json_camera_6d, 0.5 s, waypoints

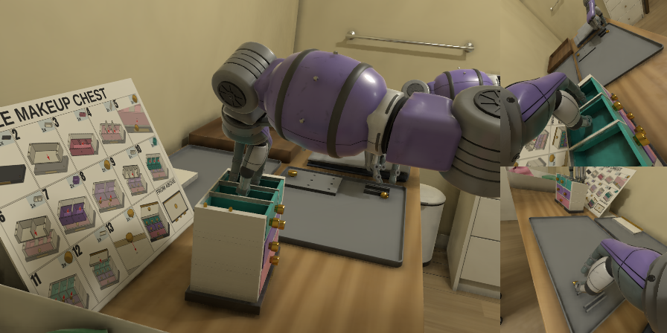R 321 30 1177, 4 100 3, -91 5 -40, 11, tips 15 28 125, 15 65 125, 6 43 74, -10 41 66. L -7 40 789, -20 92 34, -22 29 -93, 24, tips 15 -27 124, 21 -66 125, 4 -66 125, -13 -67 122. Base. Camera 426, 9 -94 -32
{"right": {"position": [0.321, 0.030, 1.177], "rotation": [0.402, 0.014, -0.916, -0.915, 0.051, -0.401], "gripper": 0.011, "thumb": [0.015, 0.028, 0.125], "index": [0.015, 0.065, 0.125], "middle": [0.006, 0.043, 0.074], "ring": [-0.010, 0.041, 0.066]}, "left": {"position": [-0.007, 0.040, 0.789], "rotation": [0.955, 0.263, -0.138, -0.215, 0.293, -0.931], "gripper": 0.024, "thumb": [0.015, -0.027, 0.124], "index": [0.021, -0.066, 0.125], "middle": [0.004, -0.066, 0.125], "ring": [-0.013, -0.067, 0.122]}, "base": [0.000, 0.000, 0.000]}

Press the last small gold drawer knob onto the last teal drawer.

{"right": {"position": [0.318, 0.047, 1.184], "rotation": [0.401, 0.014, -0.916, -0.915, 0.051, -0.400], "gripper": 0.011, "thumb": [0.015, 0.028, 0.125], "index": [0.015, 0.065, 0.126], "middle": [0.006, 0.044, 0.075], "ring": [-0.010, 0.041, 0.066]}, "left": {"position": [-0.007, 0.040, 0.789], "rotation": [0.955, 0.263, -0.138, -0.215, 0.293, -0.931], "gripper": 0.024, "thumb": [0.015, -0.027, 0.124], "index": [0.021, -0.066, 0.125], "middle": [0.004, -0.066, 0.125], "ring": [-0.013, -0.067, 0.122]}, "base": [0.000, 0.000, 0.000]}
